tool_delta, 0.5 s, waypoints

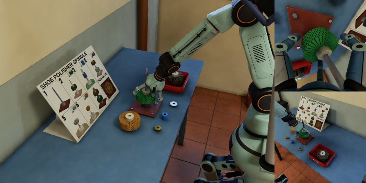R 45 730 1012, -36 88 31, -67 -48 57, 117, tips 0 -66 147, 57 33 147, -58 33 147. Camera 815, 0 58 82, 100 0 0

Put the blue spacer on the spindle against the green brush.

R501478452507500499501t500500500i500500500m499501501
